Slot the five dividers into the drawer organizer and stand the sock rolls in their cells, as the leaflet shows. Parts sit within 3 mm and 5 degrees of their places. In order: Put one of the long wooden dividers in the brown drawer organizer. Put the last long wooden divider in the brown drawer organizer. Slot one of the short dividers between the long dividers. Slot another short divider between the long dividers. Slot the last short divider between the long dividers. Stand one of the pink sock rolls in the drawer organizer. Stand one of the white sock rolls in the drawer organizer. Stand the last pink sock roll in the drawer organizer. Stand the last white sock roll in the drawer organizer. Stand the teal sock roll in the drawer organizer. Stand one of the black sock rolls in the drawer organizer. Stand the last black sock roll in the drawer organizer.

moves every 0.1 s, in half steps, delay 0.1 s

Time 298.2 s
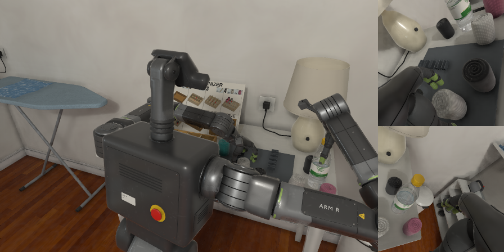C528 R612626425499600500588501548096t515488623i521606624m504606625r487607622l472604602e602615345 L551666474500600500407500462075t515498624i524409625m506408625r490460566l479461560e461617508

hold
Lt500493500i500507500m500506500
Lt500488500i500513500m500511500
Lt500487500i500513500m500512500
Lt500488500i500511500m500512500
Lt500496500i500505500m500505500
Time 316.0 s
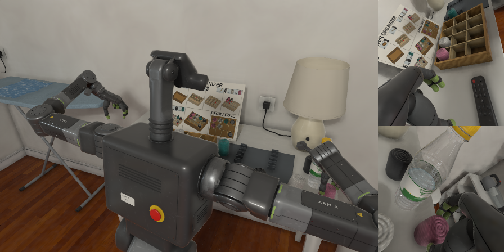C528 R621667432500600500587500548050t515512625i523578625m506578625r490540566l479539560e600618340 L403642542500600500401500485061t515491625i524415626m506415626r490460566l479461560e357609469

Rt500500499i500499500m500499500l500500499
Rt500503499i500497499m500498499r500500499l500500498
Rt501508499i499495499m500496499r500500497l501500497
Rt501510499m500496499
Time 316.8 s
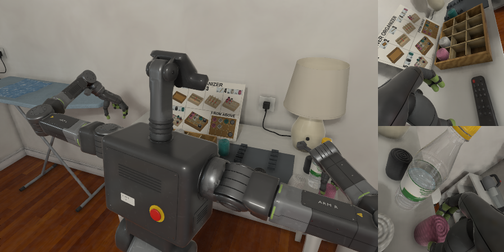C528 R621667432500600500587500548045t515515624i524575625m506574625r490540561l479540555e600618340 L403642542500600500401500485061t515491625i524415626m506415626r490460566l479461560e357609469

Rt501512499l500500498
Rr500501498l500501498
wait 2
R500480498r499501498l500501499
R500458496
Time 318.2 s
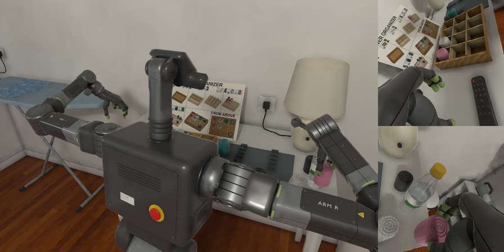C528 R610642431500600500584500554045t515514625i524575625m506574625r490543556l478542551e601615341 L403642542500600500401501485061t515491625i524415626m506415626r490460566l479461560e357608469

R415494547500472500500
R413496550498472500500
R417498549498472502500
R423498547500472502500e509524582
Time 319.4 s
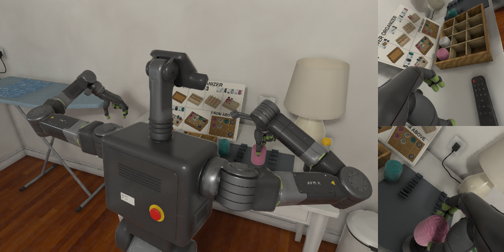C528 R561641462500600499536501593045t515514625i524575625m506574625r490543556l478542551e604629392 L403642542500600500401501485061t515491625i524415626m506415626r490460566l479461560e357609469

R431498552500474502500
R431500552502478500500
R433500553502482500500e465496570
R433498553502484502500t502512498i498493499
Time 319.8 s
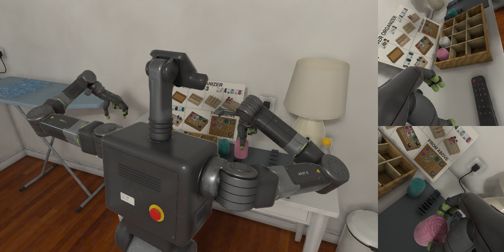C528 R546641474500600499518501598045t515514625i524575625m506574625r490543556l478542551e598630409 L403642542500600500401500485061t515491625i524415626m506415626r490460566l479461560e357609469

R433498553502484502500
R433500553500484500500
R433500553500484500500
R433500553502484500500
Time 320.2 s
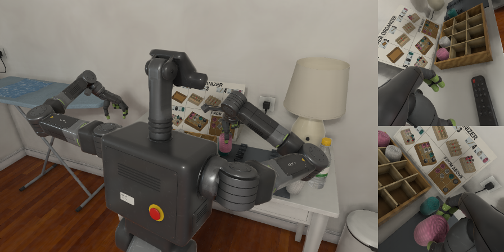C528 R531641486500600499506501600045t516515624i523575625m506574625r490543556l478542551e589629423 L403642542500600500401500485061t515491625i524415626m506415626r490460566l479461560e357609469

R433500553502486502500
R433500553502486502500
R433500553502486500500
R431500554502484500500
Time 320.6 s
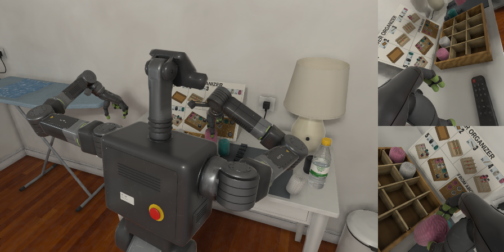C528 R517642498499600499495501600045t516515624i523575625m506574625r490543556l478542551e578628435 L403642542500600500401500485061t515491625i524415626m506415626r490460566l479461560e357609469

R433502553502486500500
R435502553502488502500t500512499e444484538
R433502552502490502500e446468536
R431502552502492502500e448446536
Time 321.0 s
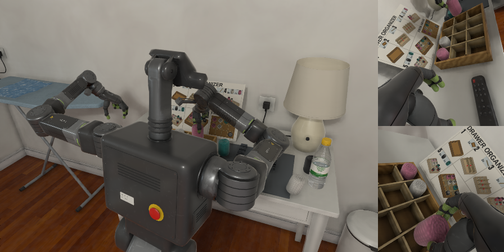C528 R502643510500600499485501599044t516515624i523575625m506574625r490543556l478542551e566626444 L403642542500600500401500485061t515491625i524415626m506415626r490460566l479461560e357609469

R431502554502494500500e445430534
R433500553502496500500e441428531
R437498549502496502500e436436525
R446500542500496502500e438448519
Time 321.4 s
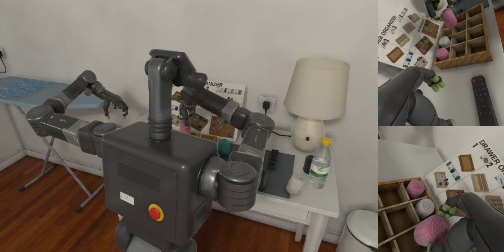C528 R487644522501600499480501598044t516515624i523575625m506574625r490543556l478542551e554613451 L403642542500600500401500485061t515491625i524415626m506415626r490460566l479461560e357609469

R461498532502496502500e449458512
R474498523e461470508
R487496511
hold
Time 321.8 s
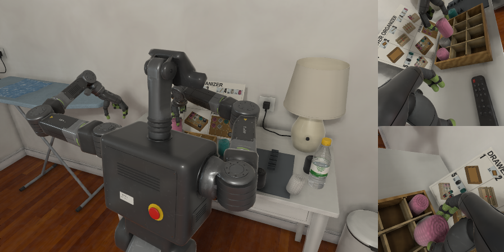C528 R478644530500600499477501597044t516515624i523575625m506574625r490543556l478542551e544603454 L403642542500600500401501485061t515491625i524415626m506415626r490460566l479461560e357609469

Rt499512499
hold
hold
hold
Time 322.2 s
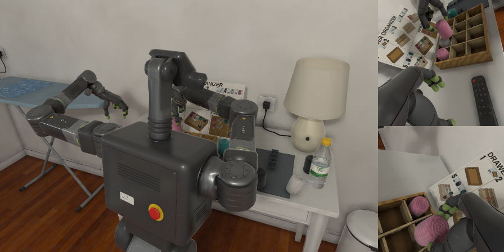C528 R478644531500600500477500597044t515514625i523575625m506574625r490543556l478542551e543603454 L403642542500600500401500485061t515491625i524415626m506415626r490460566l479461560e357609469

R502496496
R501496494
hold
hold
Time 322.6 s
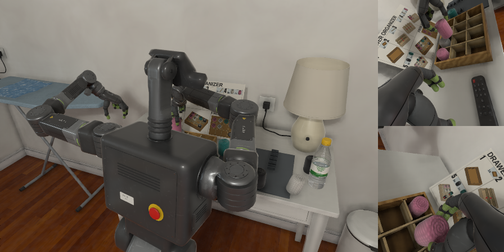C528 R478644530500600500477500597044t514514625i523575625m506574625r490543556l478542551e544603454 L403642542500600500401500485061t515491625i524415626m506415626r490460566l479461560e357609469

hold
B500500505
B500500519
Rt502512498 B500500537
B500500548
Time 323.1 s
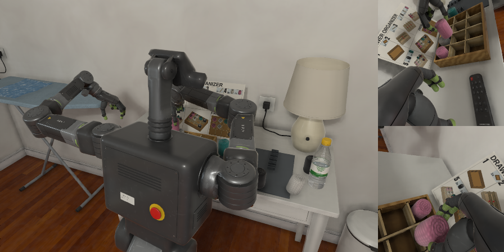C528 R473644530499600500474500596044t514514625i523575625m506574625r490543556l478542551e542603456 L398642540500600500402500481061t515491625i524415626m506415626r490460566l479461560e356609467

B500500548
B500500536
B500500517
hold
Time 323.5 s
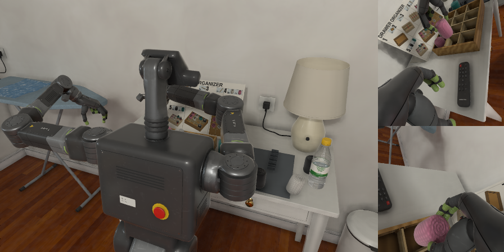C528 R455644529500600500462500593044t515515624i523575625m506574625r490543556l478542551e533603464 L379642529501600500405501469061t515491625i524415626m506415626r490460566l479461560e347609451

hold
hold
hold
hold
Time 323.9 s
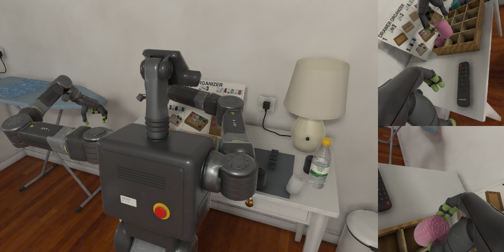C528 R456644530500600500462500593044t515515624i523575625m506574625r490543556l478542551e533603465 L380642530500600500405500469061t515491625i524415626m506415626r490460566l479461560e347609451

R502504498
R504512498
R506522495
R504526496
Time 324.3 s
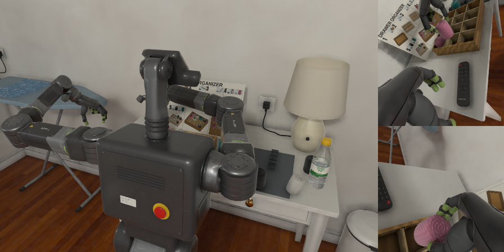C528 R456646530500600500462500593044t515515624i523575625m506574625r490543556l478542551e533604465 L380642530500600500405500469061t515491625i524415626m506415626r490460566l479461560e346609451

R502528496
R500530496
R500530498
R502530498
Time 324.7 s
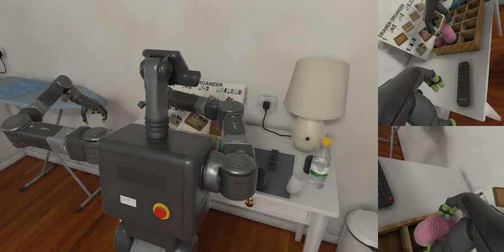C528 R456653529500600500462500593044t515515624i523575625m506574625r490543556l478542551e534608465 L380642530500600500405500469061t515491625i524415626m506415626r490460566l479461560e347609451

R502530498
R502530496
R500528496
R500524496
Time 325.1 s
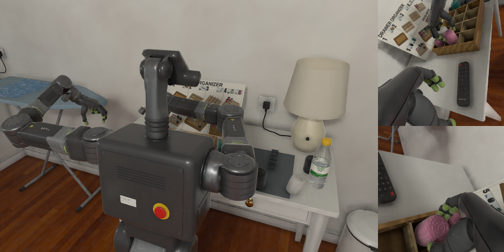C528 R456660529500600500462500593044t515515624i523575625m506574625r490543556l478542551e534612465 L380642530500600500405500469061t515491625i524415626m506415626r490460566l479461560e347609451

R502518498
R502512498e494500501
hold
hold
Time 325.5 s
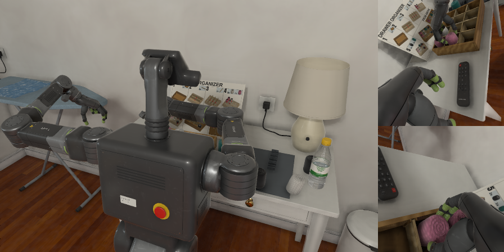C528 R456664529500600500462500593044t515515624i523575625m506574625r490543556l478542551e534614465 L380642530500600500405500469061t515491625i524415626m506415626r490460566l479461560e346609451

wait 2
R504498498
R504500500
R504502500t500512499i500493499
R504502498
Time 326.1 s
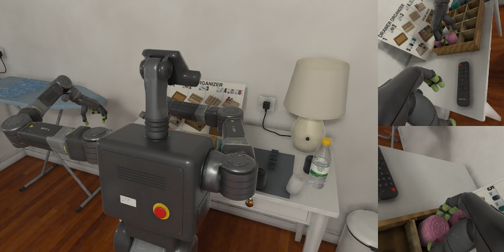C528 R457664529500600500462500593044t515515624i523575625m506574625r490543556l478542551e534614465 L380642530500600500405500469061t515491625i524415626m506415626r490460566l479461560e346609451

R504502496
R502502496
hold
hold
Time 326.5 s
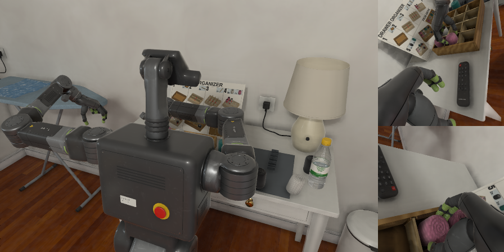C528 R457665529500600500462500593044t515514624i524574625m506574625r490543556l478542551e535614465 L380642530500600500405500469061t515491625i524415626m506415626r490460566l479461560e346609451

Rt500506500i499497500m500498500
Rt501500500i500499500m500499500
Rt500499500i500501500m500501500
Rt500499500i500502500m500502500
Rt500498500i500503500m500503500
Rt500497500i500503500m500503500
Rt500494500i500508500m500509500r500499504l500499503
Rt500497500
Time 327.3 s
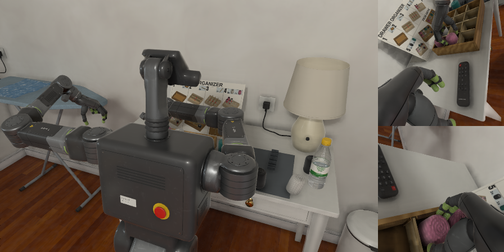C528 R457666529500600500462500593051t515511625i524578625m506577625r490543556l478542551e534614465 L380642530500600500405500469061t515491625i524415626m506415626r490460566l479461560e347609451

Rm500506500r500498507l501498506
Ri500503500m500505500
R502498500i500501500r500501503l500500503
Rm500502500r500500502l500500502
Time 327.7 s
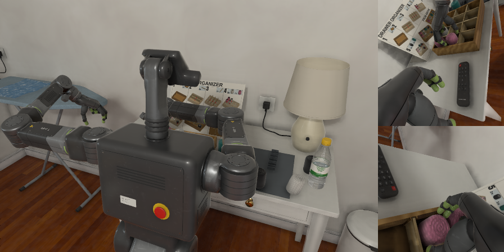C528 R457665529500600500462500593062t515508625i524585625m506585625r490541563l479539557e534614465 L380642530500600500405500469061t515491625i524415626m506415626r490460566l479461560e347609451

Rr500500502
hold
Rr500499501l501500501
R500488498r500499501
R500474496
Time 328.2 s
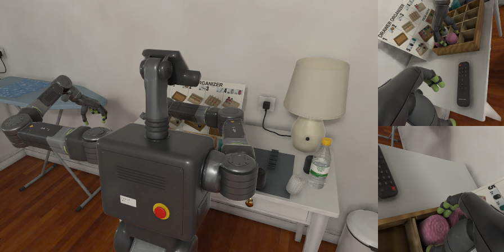C528 R457665529500600500462500593063t515508625i524585625m506586625r490540566l479539559e534614465 L380642530500600500405500469061t515491625i524415626m506415626r490460566l479461560e347609451

R502460496m500499500
R502458496
R502466498
hold
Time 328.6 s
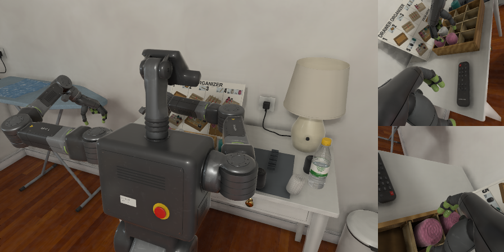C528 R457658529500600500462500593062t515508625i524585625m506586625r490540566l479539559e535611465 L380642530500600500405500469061t515491625i524415626m506415626r490460566l479461560e346609451

hold
hold
R515484490t500494500i500506500m500506500
R534468480i500507500
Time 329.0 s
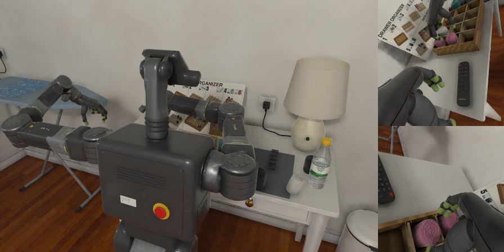C528 R457657529500600500462500593063t515508625i524585626m506586625r490540566l479539559e535610465 L380642530500600500405500469061t515491625i524415626m506415626r490460566l479461560e347609451

R555458470
R568456460e573474486
R575468454500498502500
R579480451502494502500
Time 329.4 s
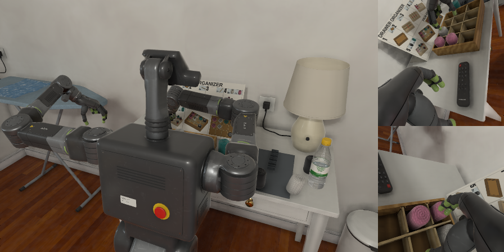C528 R469649523499600501462499593074t514502625i524592626m506591625r490540566l479539559e547606463 L380642530500600500405501470061t515491625i524415626m506415626r490460566l479461560e347609451

R581486449502492502500
R583488447500494504500e590500458
R583490447500494504500
R585492447500494502500
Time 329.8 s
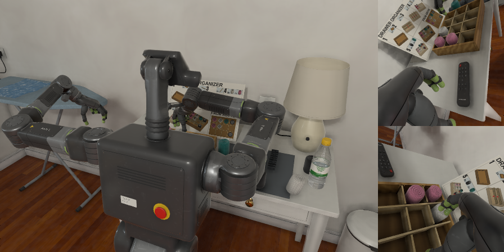C528 R486646512497600502458497591074t514502625i524592626m506591625r490540566l479539559e567606455 L380642530500600500405501469061t515491625i524415626m506415626r490460566l479461560e347609451

R587492444500492502500
R587492444502492504500e581504429
R588494444502494504500
R587496444500494502500
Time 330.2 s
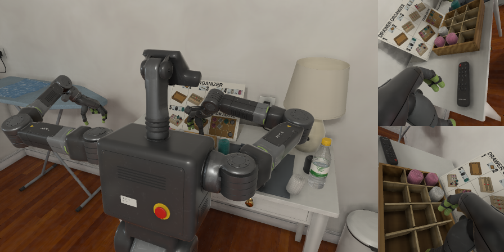C528 R504645501494600504454494588074t514502625i524592626m506591625r490540566l479539559e585608442 L380642530500600500405501469061t515491625i524415626m506415626r490460566l479461560e347609451

R587498444500494502500
R587496446502494504500
R585498447502494504500
R587500444500492502500
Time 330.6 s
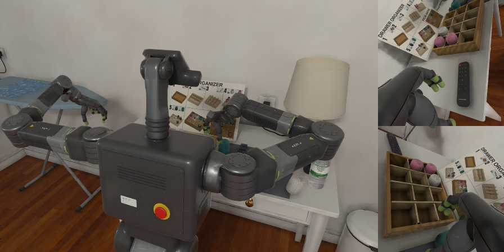C528 R522645490492600506450491586074t514502625i524592626m506591625r490540566l479539559e600610423 L380642530500600500405501469061t515491625i524415626m506415626r490460566l479461560e347609451

R584500443500492502500e539502393
R584500441502494504500
R584498441502494504500
R584498441500494504500
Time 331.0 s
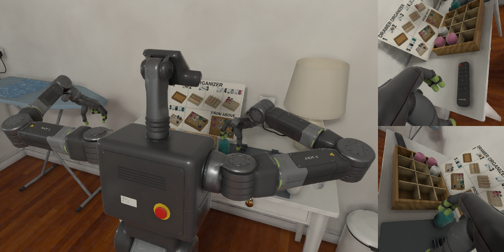C528 R539645478490599507446488584074t514502625i524592626m506591625r490540566l479539559e608612399 L380642529500600500405501469061t515491625i524415626m506415626r490460566l479461560e347609451

R584500443500494504500
R585500445502494502500
R585500445502494502500
R582500443500494504500
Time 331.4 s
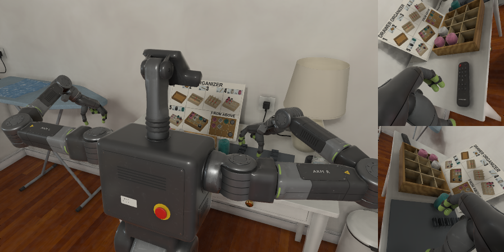C528 R557645466487599508443486581074t514502625i524592626m506591625r490540566l479539559e609612376 L380642529501600500405501469061t515491625i524415626m506415626r490460566l479461560e347609451

R583502445500494504500
R583502447502494502500
R583502449502494502500 L502498500
R581504451500494502500
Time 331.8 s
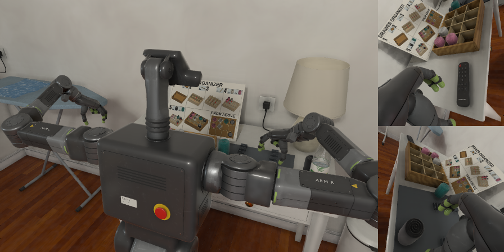C528 R574645454484598509440483578074t514502625i524592626m506591625r490540566l479539559e606610358 L380642529500600500405501469061t515491625i524415626m506415626r490460566l479461560e347609451

R584518455
R586532458500498500500
R575542468e494504483
R558546480
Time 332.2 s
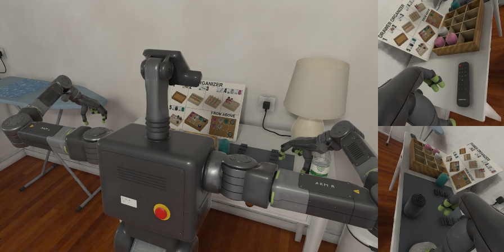C528 R592650445483598509439482577074t514502625i524592626m506591625r490540566l479539559e602608349 L380642529500600500405501469061t515491625i524415626m506415626r490460566l479461560e347609451

R541542491
R524534499
R510518501
hold
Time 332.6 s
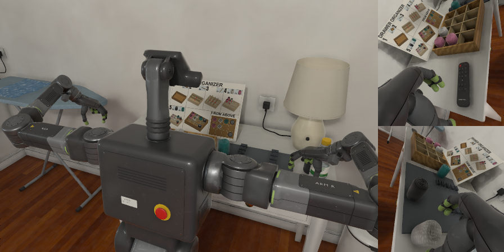C528 R599658443483598509438482577074t514502625i524592626m506591625r490540566l479539559e602609349 L380642529500600500405501469061t515491625i524415626m506415626r490460566l479461560e347609451

hold
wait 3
R500500502
R500500504
hold
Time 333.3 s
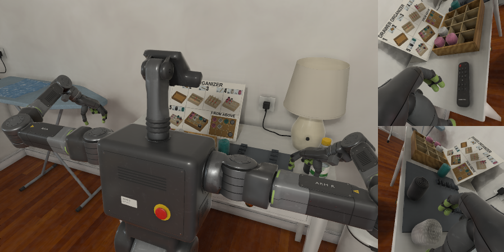C528 R599658443483598509438482577074t514502625i524592626m506591625r490540566l479539559e603609349 L380642529500600500405500469061t515491625i524415626m506415626r490460566l479461560e347609451

hold
hold
R498508504
R497516506
R497520506500500498500
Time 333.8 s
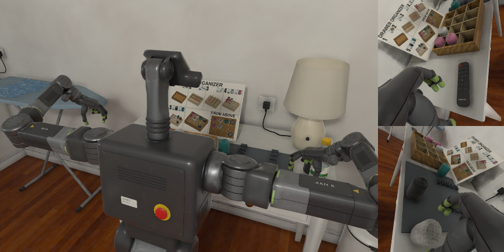C528 R599659444483598509438482577074t514502625i524592626m506591625r490540566l479539559e603609350 L380642529500600500405501469061t515491625i524415626m506415626r490460566l479461560e347609451

R497518506
R497518506
R496518504
R498520502
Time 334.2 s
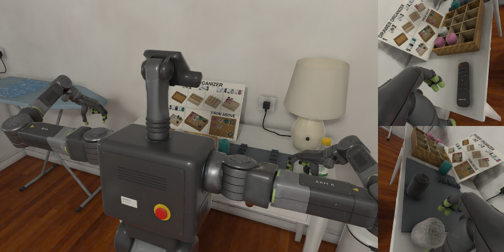C528 R598663445484598509438483577074t514502625i524592626m506591625r490540566l479539559e603610351 L380642529500600500405500469061t515491625i524415626m506415626r490460566l479461560e347609451

R498518500
R498510500
hold
hold
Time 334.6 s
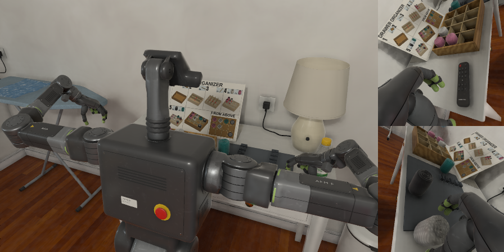C528 R598667446484598509438483577074t514502625i524592626m506591625r490540566l479539559e604610352 L380642529500600500405500469061t515491625i524415626m506415626r490460566l479461560e347609451

hold
Rt501505500i500495500m500494500
Rt501511500i500489500m500489500
Rt500511500i500489500m500488500
Rt500511500i500489500m500488500
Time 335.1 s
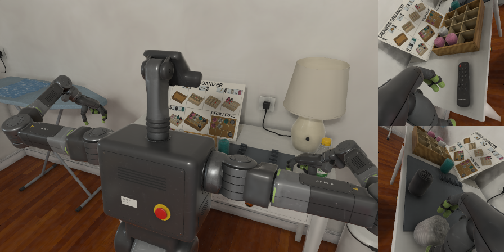C528 R598667446484598509438483577059t515509625i524584626m506583625r490540566l479539559e604610352 L380642529500600500405500469061t515491625i524415626m506415626r490460566l479461560e347609451

Rt500509500i500495500m500495500
Rt500502500i500495500m500496500
Ri500498500m500499500
Rt500505499i499496499m500496499r500500498l500500499
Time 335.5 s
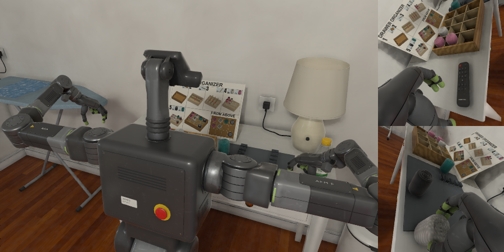C528 R598667446484598509438483577047t515514625i524577626m506576625r490540566l479539559e604610352 L380642529500600500405500469061t515491625i524415626m506415626r490460566l479461560e347609451

Rt501511498i499496499m500495498r500500497l500500497
Rr500500497
Rt501512498i500494499m500494499r500500497l501500497
Ri500493499r500500497
